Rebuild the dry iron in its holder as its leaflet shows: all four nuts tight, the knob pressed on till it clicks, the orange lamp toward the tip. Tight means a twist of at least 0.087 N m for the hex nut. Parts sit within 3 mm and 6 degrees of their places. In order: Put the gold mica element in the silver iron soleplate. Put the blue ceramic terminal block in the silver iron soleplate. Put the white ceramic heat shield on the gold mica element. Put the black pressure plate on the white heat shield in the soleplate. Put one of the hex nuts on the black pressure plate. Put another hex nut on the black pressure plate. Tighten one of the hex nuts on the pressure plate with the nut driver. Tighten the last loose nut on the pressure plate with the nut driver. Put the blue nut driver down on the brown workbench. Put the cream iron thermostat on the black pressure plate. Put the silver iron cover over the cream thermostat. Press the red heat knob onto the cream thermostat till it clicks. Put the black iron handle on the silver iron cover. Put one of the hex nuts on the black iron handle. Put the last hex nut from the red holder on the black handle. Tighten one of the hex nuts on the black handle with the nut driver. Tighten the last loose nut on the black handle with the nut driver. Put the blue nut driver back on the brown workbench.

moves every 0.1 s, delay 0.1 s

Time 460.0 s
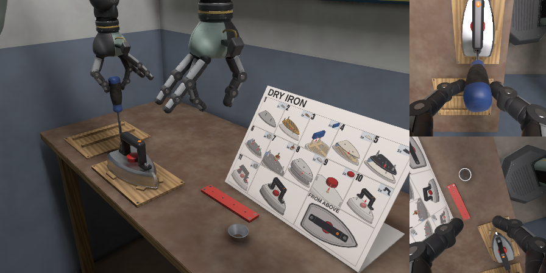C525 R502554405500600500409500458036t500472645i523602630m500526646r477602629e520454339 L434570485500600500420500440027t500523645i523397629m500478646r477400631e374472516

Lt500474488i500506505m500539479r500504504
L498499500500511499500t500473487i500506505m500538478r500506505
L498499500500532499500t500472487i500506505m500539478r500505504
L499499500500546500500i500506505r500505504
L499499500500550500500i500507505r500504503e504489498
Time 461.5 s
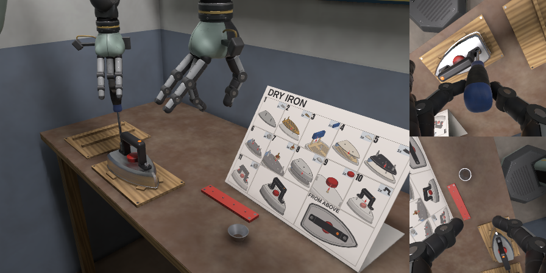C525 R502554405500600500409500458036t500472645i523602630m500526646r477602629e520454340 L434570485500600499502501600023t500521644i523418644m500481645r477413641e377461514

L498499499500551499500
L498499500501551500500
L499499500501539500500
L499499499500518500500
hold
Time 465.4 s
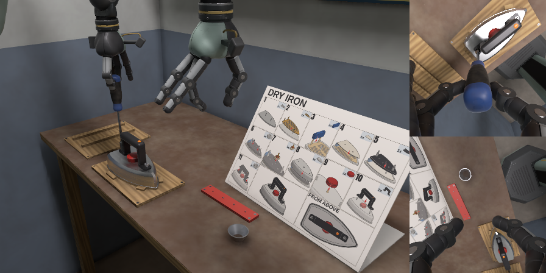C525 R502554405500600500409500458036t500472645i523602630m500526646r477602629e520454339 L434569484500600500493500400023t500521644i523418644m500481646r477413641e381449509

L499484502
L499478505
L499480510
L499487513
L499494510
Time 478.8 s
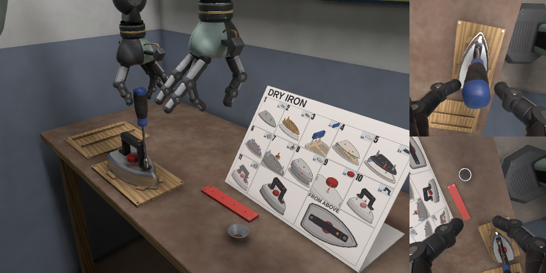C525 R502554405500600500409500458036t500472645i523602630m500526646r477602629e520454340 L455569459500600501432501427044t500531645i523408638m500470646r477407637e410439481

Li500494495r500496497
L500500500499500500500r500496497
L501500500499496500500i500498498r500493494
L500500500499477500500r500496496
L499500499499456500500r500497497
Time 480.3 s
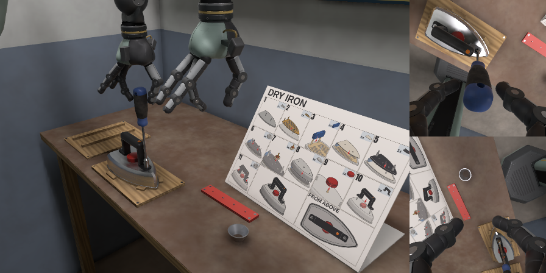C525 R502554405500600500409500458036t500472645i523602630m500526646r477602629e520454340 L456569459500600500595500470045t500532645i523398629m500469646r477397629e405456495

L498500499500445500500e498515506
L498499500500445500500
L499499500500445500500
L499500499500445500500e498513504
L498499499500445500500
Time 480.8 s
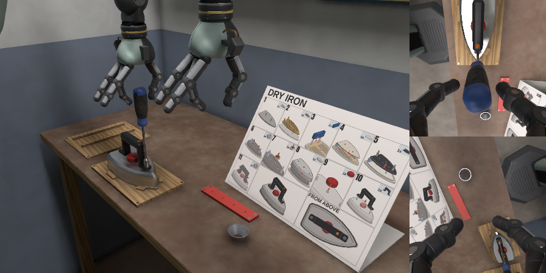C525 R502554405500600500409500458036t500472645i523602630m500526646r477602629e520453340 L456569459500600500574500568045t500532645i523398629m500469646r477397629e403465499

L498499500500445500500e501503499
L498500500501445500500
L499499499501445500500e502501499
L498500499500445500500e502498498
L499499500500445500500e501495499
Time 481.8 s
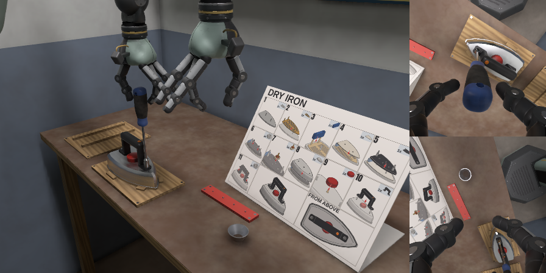C525 R502554405500600500409500458036t500472645i523602630m500526646r477602629e520454340 L456569459499600501405499531045t500532645i523398629m500469646r477397629e404467499

L498499499500449500500e499508502
L498500500500468500500
hold
hold
L498499499500500500500t500498500m500501500
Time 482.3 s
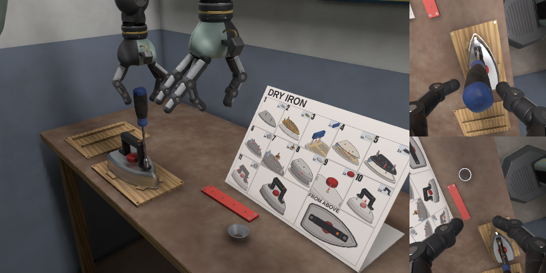C525 R502554405500600500409500458036t500472645i523602630m500526646r477602629e520454340 L456570459500600500408500461045t500532645i523398629m500469646r477397629e403470500

Lt500495500m500505500
L498499500t500491500m500508500
Lt500489500m500511500
hold
Lt500492498i500502502m500512497r500502502
Lt500483493i500506505m500528488r500505505
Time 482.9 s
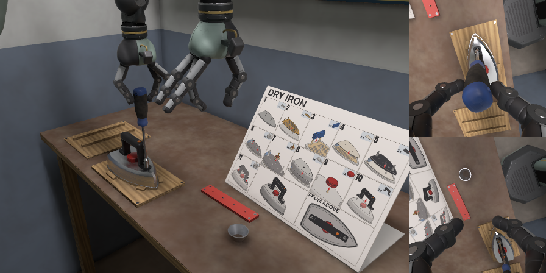C525 R502554405500600500409500458036t500472645i523602630m500526646r477602629e520454340 L456569459499600500408500461030t500524645i523398629m500476647r477397629e403470500

Lt500473487m500541477r500506505
Lt500473487i500506505r500507505
Lt500472487i500506505m500542477r500506505
Li500507505r500507505
Li500507505r500507504
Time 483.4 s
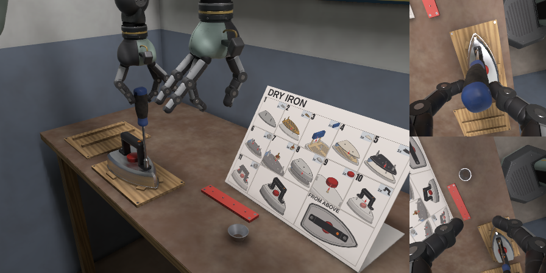C525 R502554405500600500409500458036t500472645i523602630m500526646r477602629e520454340 L456570459499600500408500461026t500522644i523404635m500479646r477405635e403470500

Li500506504r500506504
Li500506504r500507504
Lr500507504
hold
L499498499
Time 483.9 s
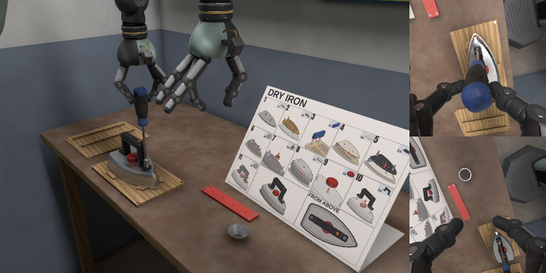C525 R502554405500600500409500458036t500472645i523602630m500526646r477602629e520454340 L456570459500600500408500461026t500522644i523414642m500479646r477415642e403470500

Lr500504502
hold
L498498500
hold
L498498500500513500500e501495499
L498498500500535500500
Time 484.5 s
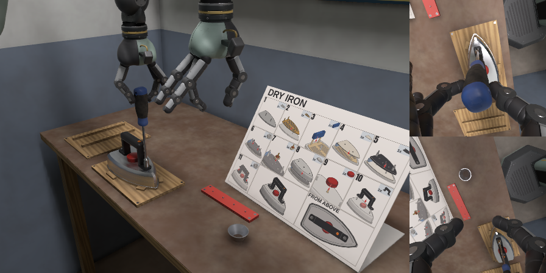C525 R502554405500600500409500458036t500472645i523602630m500526646r477602629e520454340 L456569458500600500408500461026t500522644i523415643m500479646r477421645e403470500

L498499499500550500500e503486496
L499499500500554500500
L498498500500555500500e504485494
L498499500500555500500
L498499500500555500500e504485493
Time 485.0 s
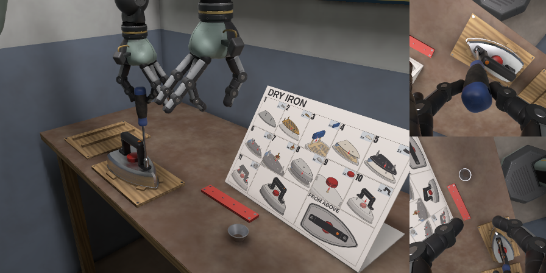C525 R502554405500600500409500458036t500472645i523602630m500526646r477602629e520454340 L456569458500600500411500546026t500522644i523415643m500479646r477421645e404463498

L498499500500555500500
L499498500500554500500e504483491
L498498500500555500500
L498498500500555500500
L498498500500555500500e505485489
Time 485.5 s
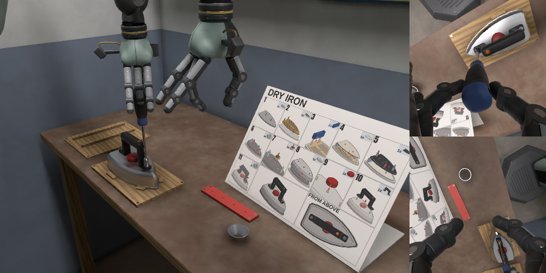C525 R502554405500600500409500458036t500472645i523602630m500526646r477602629e520454340 L456569458500600500494500600025t500522644i523415643m500479646r477421645e406454494

L499499500500556500500
L499499500500555500500
L499498500500555499500e505485487
L498499500500555499500e504488490
L498499499500556500500e503495495
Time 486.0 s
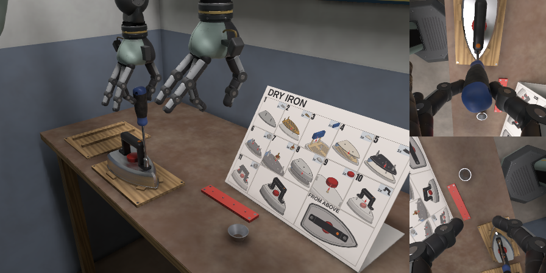C525 R502554405500600500409500458036t500472645i523602630m500526646r477602629e520454340 L456569459500600500583500555025t500522644i523415643m500479646r477421645e408446488

L498499499500555500500e501502500
L498499500500554499500e500501500
L499499500500555499500e500502501
L499498500500555500500e501502500
L498498500500555500500e501501499
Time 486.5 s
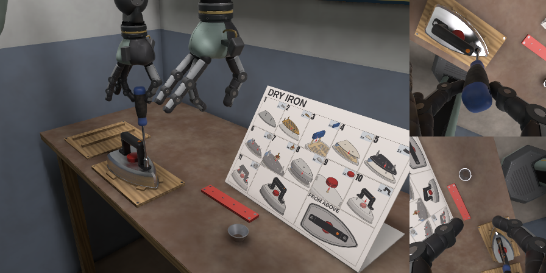C525 R502554405500600500409500458036t500472645i523602630m500526646r477602629e520454340 L456569458500600500589500455025t500522644i523415643m500479646r477421645e409445487

L498499500500555500500e501499498
L498499500500555499500e501499498
L499499500500555499500e500501501
L498499500500556500500e502500498
L498499500500555500500
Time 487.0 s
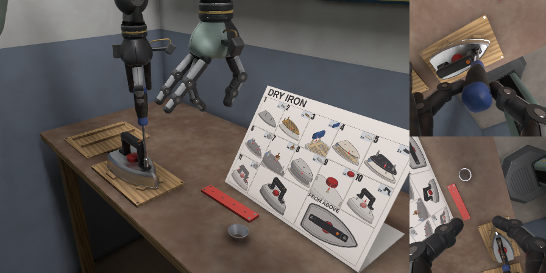C525 R502554405500600500409500458036t500472645i523602630m500526646r477602629e520454340 L456569459500600500506500400025t500522644i523415643m500479646r477421645e409444486

L499499500500555500500
L498499499500543500500
L498499499500520500500
hold
hold
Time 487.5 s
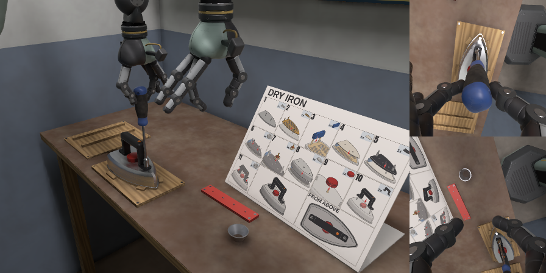C525 R502554405500600500409500458036t500472645i523602630m500526646r477602629e520454340 L456569458500600500432500427025t500522644i523415643m500479646r477421645e410440481

hold
hold
Lt500486495m500523491
Lt500500501m500501500
Lt500501500m500499500
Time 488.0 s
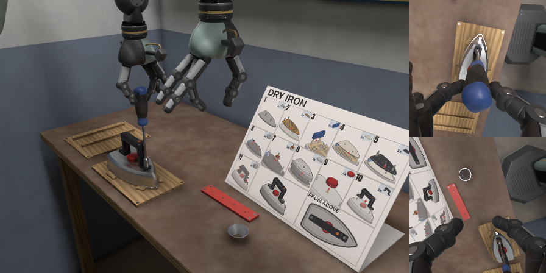C525 R502554405500600500409500458036t500472645i523602630m500526646r477602629e520454340 L456569459500600500432500427026t500522644i523415643m500479646r477421645e410440482

hold
Lt500500499
Lt500501499m500500499
Lt500504500i500499499m500496500r500498499
Lt500509500i500491494m500492500r500488493
Li500487491r500484490
Lt500505500i500486490m500496500r500482488
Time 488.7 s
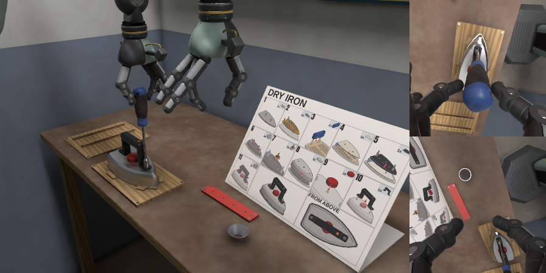C525 R502554405500600500409500458036t500472645i523602630m500526646r477602629e520454340 L456569458500600500432500427037t500527645i523413641m500473646r477418643e410440482

Li500492494
Li500494495r500492494
L498499500500488500500r500495496
L499499500500466500500i500497497
L499500500500450500500
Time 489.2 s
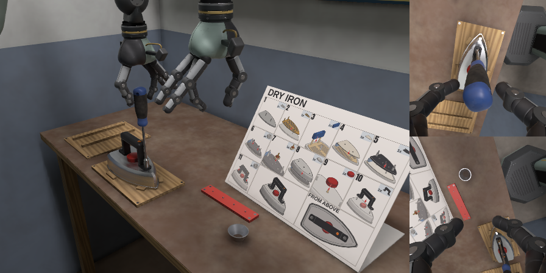C525 R502554405500600500409500458036t500472645i523602630m500526646r477602629e520454340 L456569458500600500437500422045t500532645i523399631m500469646r477399630e410441482

L498500500500445500500
L498499500500444500500i500497497
L498499500500445500500e496513511
L498499499500445500500
L499499499501445500500
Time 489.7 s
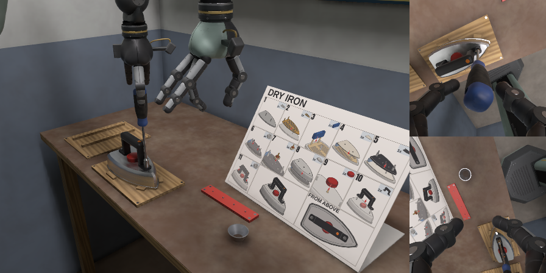C525 R502554405500600500409500458036t500472645i523602630m500526646r477602629e520454340 L456569459499600499532499405045t500532645i523400632m500469646r477397629e407448490

L499499499501445500500
L498499500500445500500
L498499500500445499500
L498500500500445500500e498515506
L498500500500445500500
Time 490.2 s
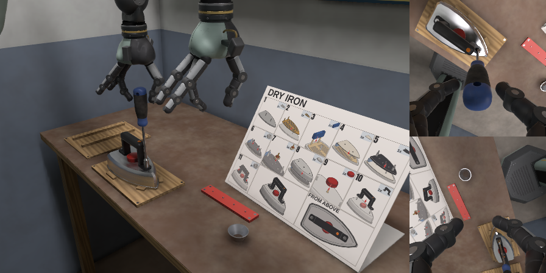C525 R502554405500600500409500458036t500472645i523602630m500526646r477602629e520454340 L456569459500600500598500480045t500532645i523400631m500469646r477397629e405457496

L499499500500445500500
L499499499500445500500
L499500500500445500500e499513503
L499500500500446500500
L498499500500445500500e500508501
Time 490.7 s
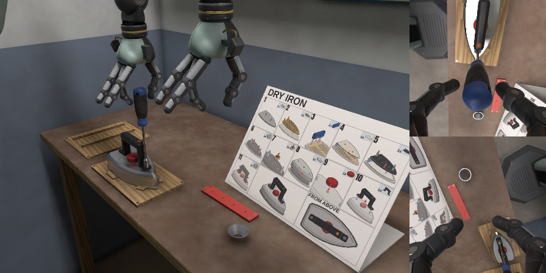C525 R502554405500600500409500458036t500472645i523602630m500526646r477602629e520454340 L456569458500600500566500575045t500532645i523400631m500469646r477397629e403465499

L498499499500444500500e502502498
L498499500500444500500e501499499
L498499500500445500500e502499498
L498499499500445500500e502502498
L498500499500445500500e502500498
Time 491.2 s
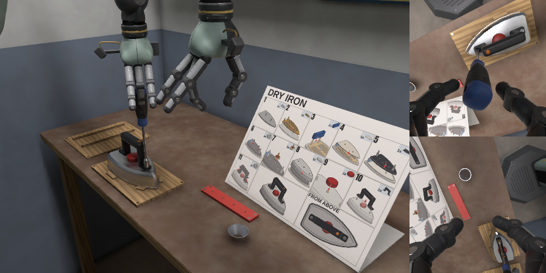C525 R502554405500600500409500458036t500472645i523602630m500526646r477602629e520454340 L456569458500600500468500595045t500532645i523400631m500469646r477397629e403466499

L498499500500446500500
L498498500500445500500e502499498
L498500500500444500500e502499498
L499499500500446500500
L498500499500445500500e499508502
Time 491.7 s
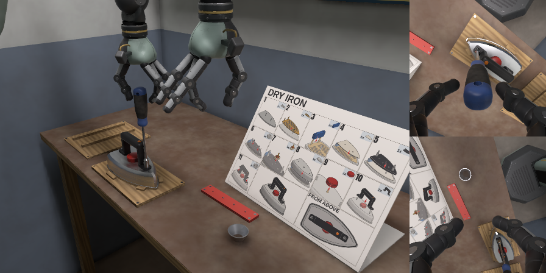C525 R502554405500600500409500458036t500472645i523602630m500526646r477602629e520454340 L456569459500600501402499520045t500532645i523400631m500469646r477397629e404466499

L498499500500457499500e501496498
L499499500500479499500
hold
L498499499500500500500
L498499500t500497500i500498498m500503500
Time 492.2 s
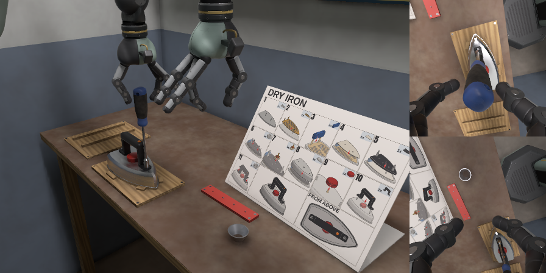C525 R502554405500600500409500458036t500472645i523602630m500526646r477602629e520454339 L456569458500600500408500461045t500532645i523400631m500469646r477397629e403467499

Lt500494500m500507500
Lt500490500m500510500
Lt500489500i500497497m500511500
Lt500498500i500497497m500503500
Lt500490497i500499499m500517494r500502502
Lt500480491i500501501m500532484r500505504
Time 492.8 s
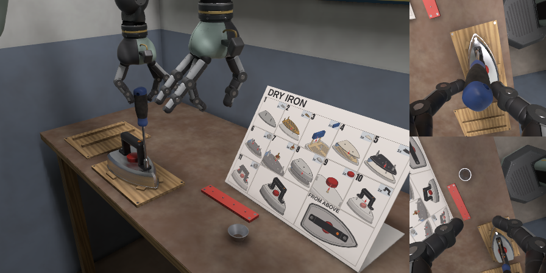C525 R502554405500600500409500458036t500472645i523602630m500526646r477602629e520454339 L456569458500600500408500461030t500525645i523401632m500477647r477397629e403467499

Lt500473487i500504503m500540477r500508506
L499499500500512500500i500506504m500539478r500507505
L498499500500535500500t500472488i500506505m500540478r500506505
L498499500500550500500t500473488i500507504r500507504e504488495
L498499499500555500500i500507504r500507504
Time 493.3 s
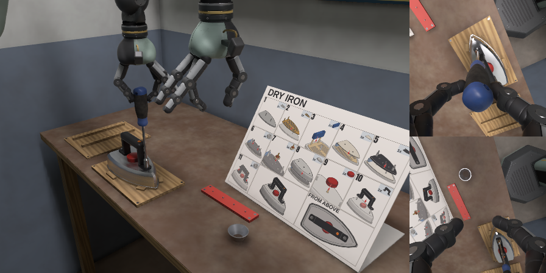C525 R502554405500600500409500458036t500472645i523602630m500526646r477602629e520454339 L456569459500600500400500495026t500523644i523408638m500479646r477406636e403466499

L498499499500555500500i500507504r500507504e505483492
L498499500500555500500i500507504r500507504
L499499500500556500500i500507504r500507504
L498499500500555500500r500507504e505485491
L498499500500554500500
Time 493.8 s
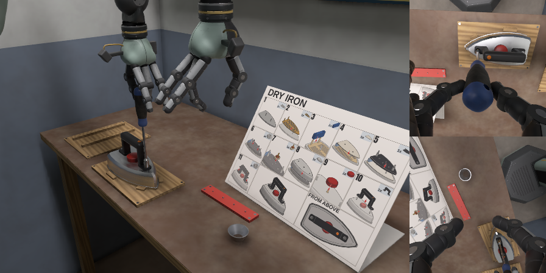C525 R502554405500600500409500458036t500472645i523602630m500526646r477602629e520454340 L456569458500600500445500584026t500523644i523418644m500479646r477418643e405457495

L498499500500555500500
L498500500500556500500e505486489
L499500500500555500500
L498499500500555500500
L498499500500555499500e505485487
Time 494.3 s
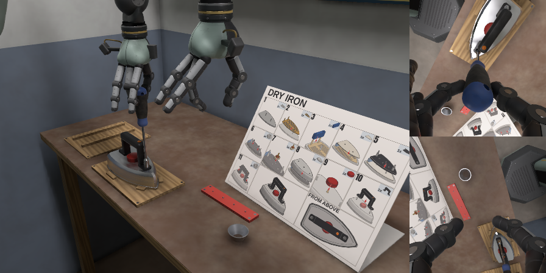C525 R502554405500600500409500458036t500472645i523602630m500526646r477602629e520454340 L456569458500600500545500589026t500523644i523420645m500479646r477421645e407449490

L498499500500555499500e503491492
L499499500500555500500
L499499500500555500500e501500499
L498499501500555499500e501501500
L498499500500555499500e500502502
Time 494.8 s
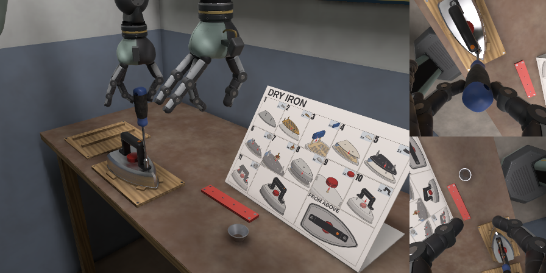C525 R502554405500600500409500458036t500472645i523602630m500526646r477602629e520454340 L456569458500600499600500505026t500523644i523420645m500479646r477421645e409444486

L499499500500555500500e501503501
L499499500500555500500e501502499
L499499500500555499500e500502501
L498499500500556499500e500500500
L498499500500556500500e501502500
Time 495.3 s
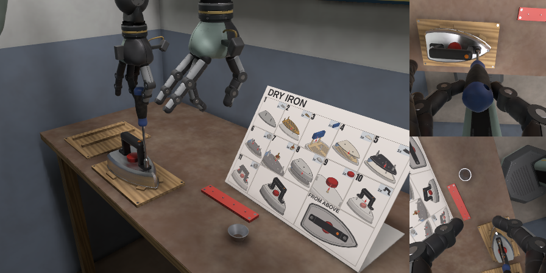C525 R502554405500600500409500458036t500472645i523602630m500526646r477602629e520454340 L456569459500600500555500416026t500523644i523420645m500479646r477421645e409444487

L498499499500555500500e501502500
L499499499500555500500e501501500
L499499500500556500500
L498499500500555500500
L498499500500542500500
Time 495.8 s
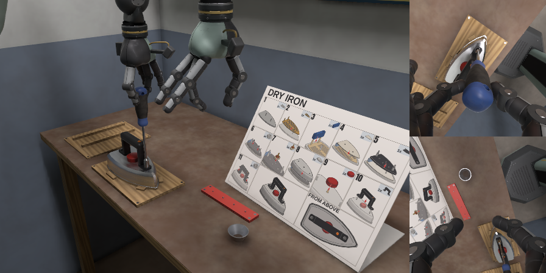C525 R502554405500600500409500458036t500472645i523602630m500526646r477602629e520454340 L456569459499600500455500411026t500523644i523420645m500479646r477421645e409443485

L498499500499521500500
hold
L498499500
hold
Lt500486495m500522491
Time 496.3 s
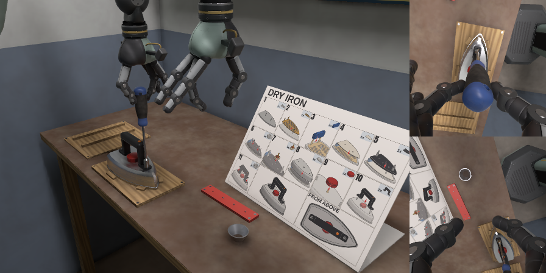C525 R502554405500600500409500458036t500472645i523602630m500526646r477602629e520453340 L456569459499600500432499427026t500523644i523420645m500479646r477421645e410441483

Lt500501500m500501500
Lm500499500
hold
Lt500500499
Lt500501500m500500499
Lt500505500i500499499m500496500r500498499
Lt500508500i500488493m500492500r500488493
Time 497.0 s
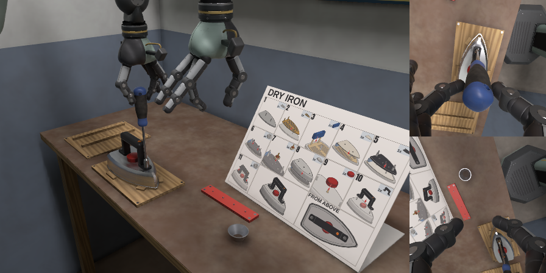C525 R502554405500600500409500458036t500472645i523602630m500526646r477602629e520454340 L456569459499600500432499427032t500526644i523420645m500476646r477421645e410441483

Lt500508501i500484490r500486492
Lt500504501i500485490m500496501r500486492
Li500488491r500487491
Li500491493r500490492
L498499500500488500500
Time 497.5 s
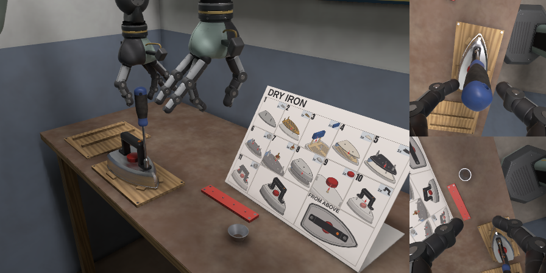C525 R502554405500600500409500458036t500472645i523602630m500526646r477602629e520454340 L456569459499600500432499427046t500533645i523402633m500469647r477403634e410441483

L498499500501465500500r500497497
L498499500500450500500r500496497
L499499500500445499500
L499500500500445500500r500497497
L498500499500445500500r500499499e497515510
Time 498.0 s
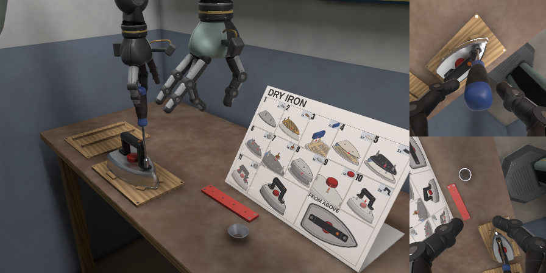C525 R502554405500600500409500458036t500472645i523602630m500526646r477602629e520454340 L456569459500600500501500400046t500533645i523398630m500469647r477398630e408446488

L499499499500445500500
L499499499501445500500
L498500500501445500500
L498500500500445500500
L498499500500445500500e497514507
